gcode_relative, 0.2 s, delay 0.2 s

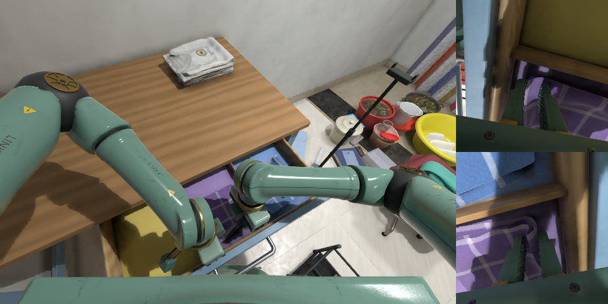R 297 -45 722, -15 6 -99, -88 -47 10, 18. L 237 41 724, -5 -13 -99, 88 47 -10, 18. Base. Head 0 57. Camera 172 0 1274, 54 0 -84, 0 -100 0

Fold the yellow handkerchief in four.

T1 G91 G1 X-2.8 Y-1.2 Z15.4 A-0.7 B1.2 C0.0 S17.7
T2 G91 G1 X1.2 Y0.2 Z14.3 A-1.0 B1.6 C0.0 S18.0
